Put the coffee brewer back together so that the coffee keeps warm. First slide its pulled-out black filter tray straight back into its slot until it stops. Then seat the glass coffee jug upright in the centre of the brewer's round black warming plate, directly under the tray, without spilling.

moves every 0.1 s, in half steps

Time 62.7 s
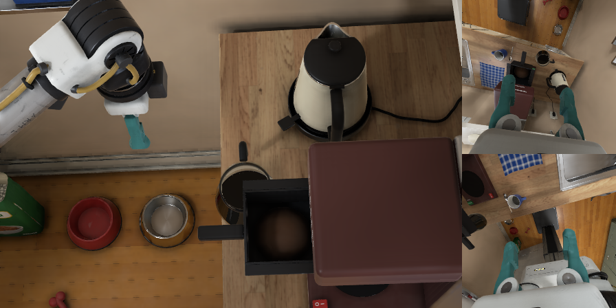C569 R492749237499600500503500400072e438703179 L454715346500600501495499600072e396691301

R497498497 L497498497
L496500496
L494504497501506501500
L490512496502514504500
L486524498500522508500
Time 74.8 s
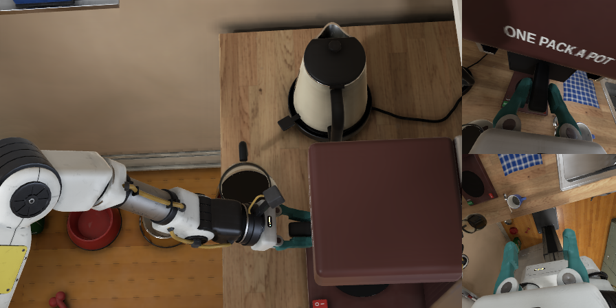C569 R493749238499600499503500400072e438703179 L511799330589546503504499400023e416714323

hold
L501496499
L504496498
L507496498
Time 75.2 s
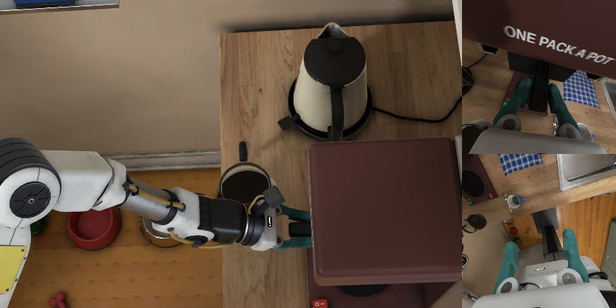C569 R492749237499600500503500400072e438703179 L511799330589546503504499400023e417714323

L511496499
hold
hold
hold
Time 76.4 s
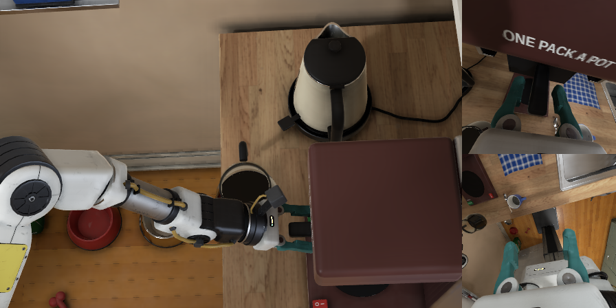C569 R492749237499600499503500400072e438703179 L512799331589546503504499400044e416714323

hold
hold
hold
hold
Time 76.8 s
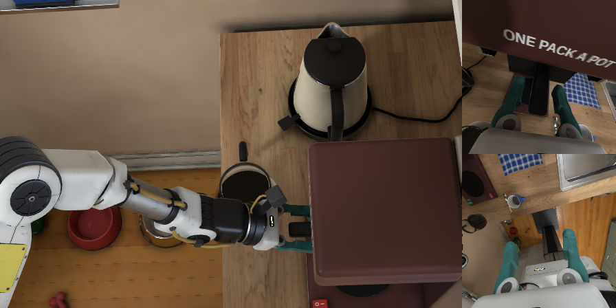C569 R493749238499600499503500400072e438703179 L512799331589546503504499400044e416714323

hold
L493496496
L490498496
L483498498
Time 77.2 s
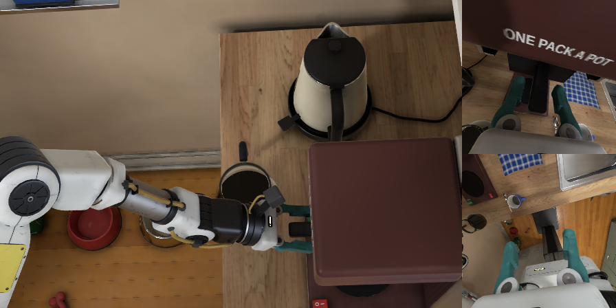C569 R492749238499600499503500400072e438703179 L512799330589546503504499400044e416714323

L476498500
L469498499
L463496496
L456496498
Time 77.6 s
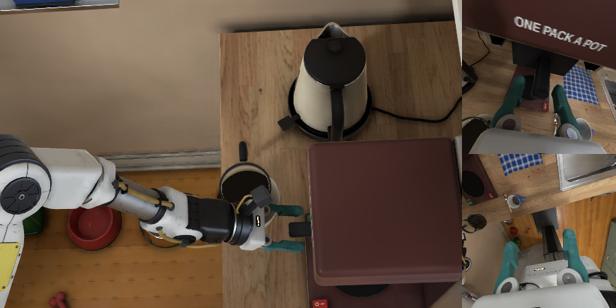C569 R493749238499600499503500400072e438703179 L506799331589546503504499400044e413712323

L450496498499500499500
L445496502500500497500
L442496504
L442496510500500497500
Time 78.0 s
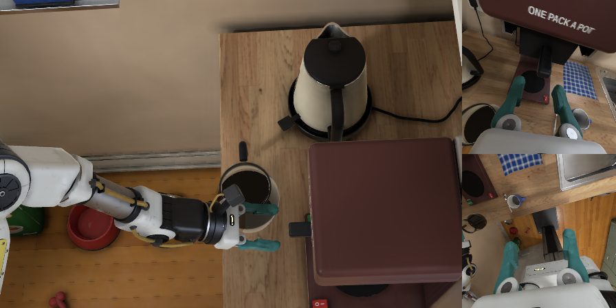C569 R492749237499600499503500400072e438703179 L497798331589545503504499400044e407709323

L444498514500500494500
L449496518e461500511
L450494522500502494500e462500509
L453492528500500494500e466500507
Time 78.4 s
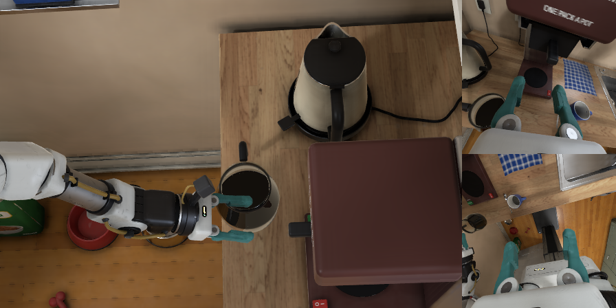C569 R493749238499600500503500400072e438703179 L485798335591542503504499400044e400708324

L456492533501500493500e469502507
L460492539501500493500e468506509
L461492543500500492500e460512515
L464490549500500492500e449522521
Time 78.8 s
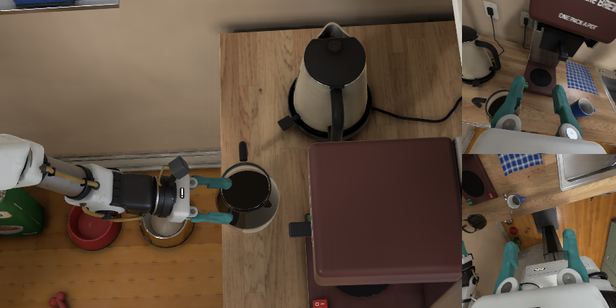C569 R493749237499600500503500400072e438703179 L477797343593538504505499400044e393709326

L465490554501500490500e442528523
L465490563501498490500e447530520
L467490567501498490500e451534518
L468488571502498489500e458534516
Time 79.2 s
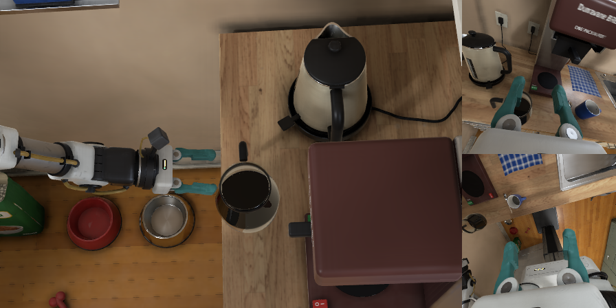C569 R492749238499600500503500400072e438703179 L470795356595531504505499400044e381715330

L469486574501498487500e463536518
L471486574501498487500e468536517
L475490569501498490500e471540517
L481490563501498490500e481538515
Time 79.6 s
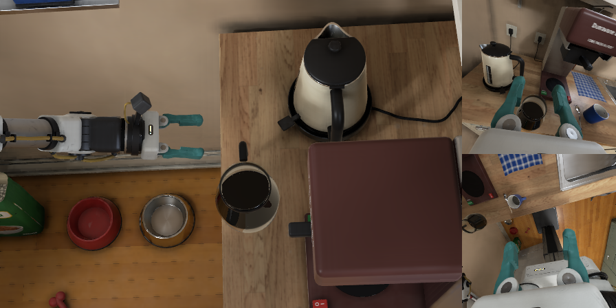C569 R493749238499600500503500400072e438703179 L465793370597524505506499400044e375722333

L485490556501498490500e486534512
L485492546e485532511
L486492536501498496500e482530508
L490494526501498496500e486524506
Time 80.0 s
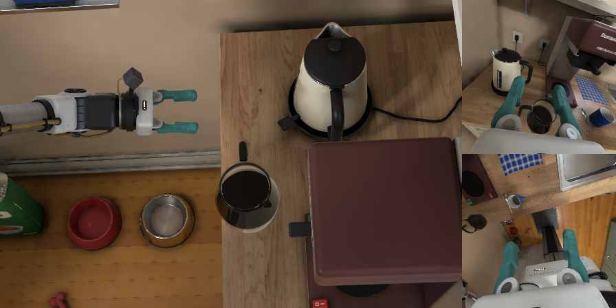C569 R493749238499600500503500400072e438703179 L462792382598519506507499400044e372729336

L492496515e490520505
L496496504
hold
hold
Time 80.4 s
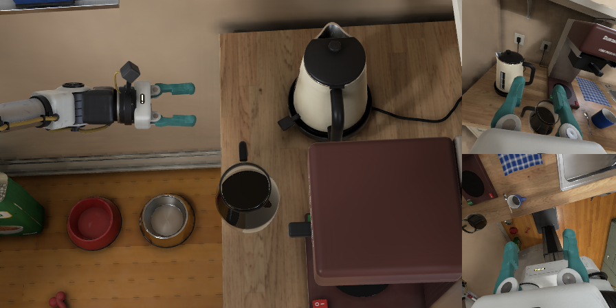C569 R492749238499600500503500400072e438703179 L461791384598518507507499400044e370731336

hold
R497504497 L497502497
R497514497e500514500 L497512497e501516501
R497524497e500528500 L497524497e500530500
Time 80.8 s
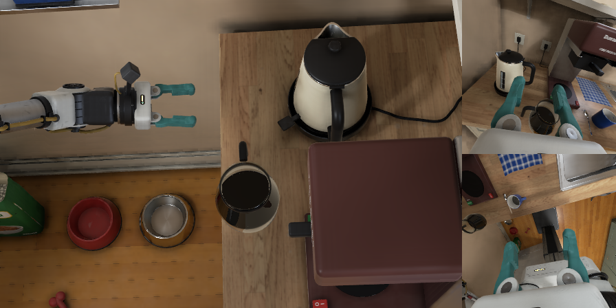C569 R492750238499600500503500400072e438704179 L461793384598518507507499400044e370732336

R497534497e499540501 L499534499e500540500
R498542496e500544500 L499542499e501546501
R498552496e501546499 L497550497e502552504
R497552497e501546499 L498550496e502552504
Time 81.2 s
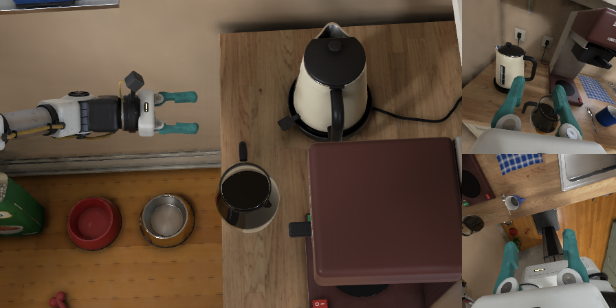C569 R493758237499600500503500400072e438713179 L461800385598518507507499400044e370741336

R497546497e500544500 L498544496e501548501
R497540497e499544501 L497540497e501544501
R497540497e500544500 L497540497e501544501
R497544497e500544500 L497542497e501546501
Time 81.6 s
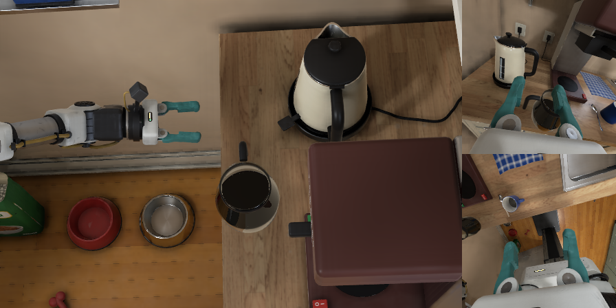C569 R493769237499600500503500400072e438722179 L461811384598518507507499400044e370750336

R497542497e500544500 L499540499e501544501
R497542497e500544500 L499542499e501546501
R497540497e500544500 L497540497e501544501
R497542497e500544500 L497540497e500544500
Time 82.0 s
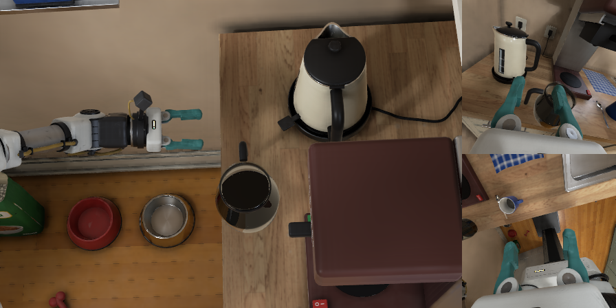C569 R493778237499600500503500400072e438731179 L461820385598518507507499400044e370760337

R497540497e499544501 L497538497e500544500
R497540497e499544501 L500540497e501546501
R497540497e500544503 L500542497e501544501
R497542497e501544501 L497542497e501544501
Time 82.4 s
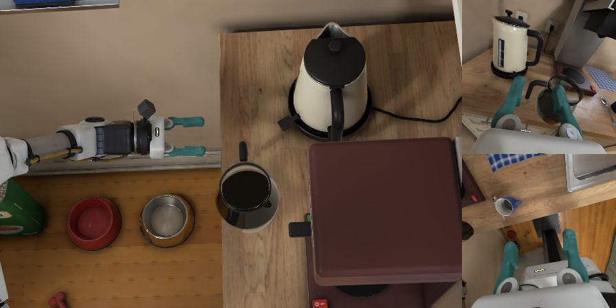C569 R492786237499600500503500400072e438739179 L461828384598518507507499400044e370768337

R497544497e500544500 L497542497e500544500
R498544496e500544500 L497540497e500546500
R498542496e501544501 L499542499e501546501
R499540499e501544501 L499540499e501544501
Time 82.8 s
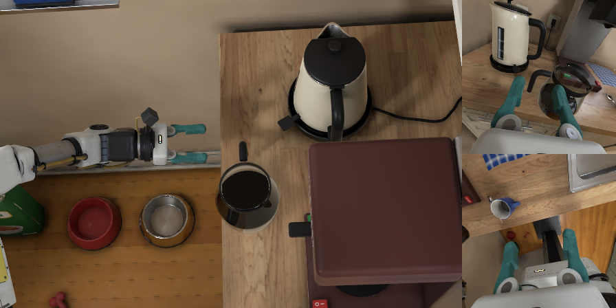C569 R492796237499600499503500400072e438748179 L461838384598518507507499400044e370777337

R499540499e501544501 L497538497e500544500
R497536497e499542501 L497534497e500540497
R497526497e497540503 L497524497e500532497
R497514497e497526503 L500514497
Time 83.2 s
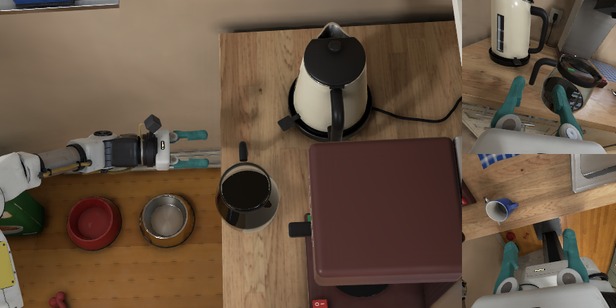C569 R492803237499600499503500400072e438757179 L461846384598518507507499400044e370785336

hold
hold
L497498497
hold
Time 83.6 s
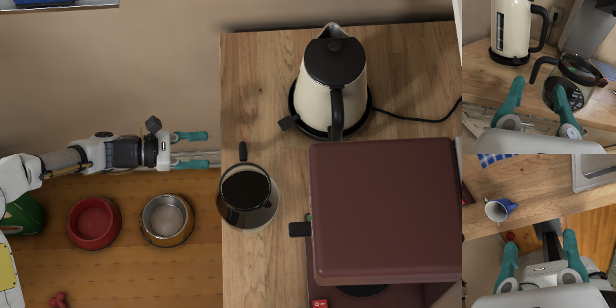C569 R492804237499600499503500400072e438758179 L461846384598518507507499400044e370786336

hold
L499498499500500500488
L501500499
L504502501500500497500
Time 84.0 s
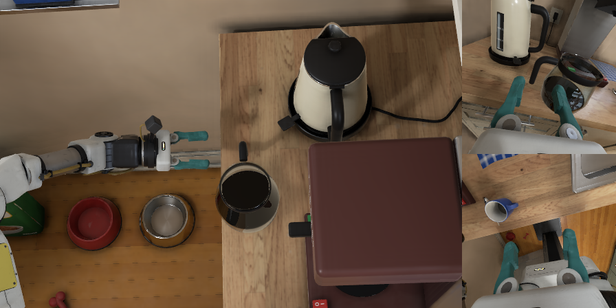C569 R492804237499600499503500400072e438758179 L461847384598518507507499400044e370786336

L507502504
L512502505
L514504505500500497500
L517504505501500496500
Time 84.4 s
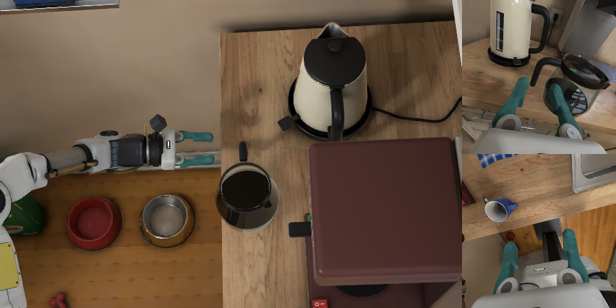C569 R492804237499600500503500400072e438758179 L464848386598516507507498400032e372789337

L522504506
L526504504500500497500
L526504504500498497500
L530504503
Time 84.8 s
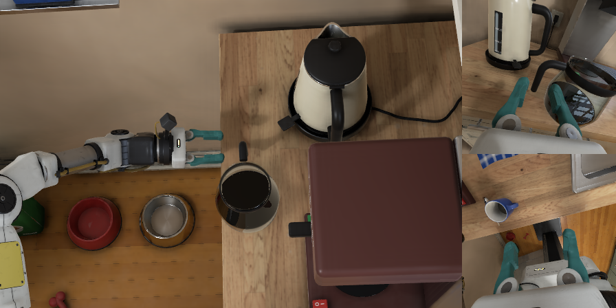C569 R492804237499600500503500400072e438758179 L469849387599514507507498400032e375792339

L530502503501500499500
L531500501
L533502500500500497500
L533500500
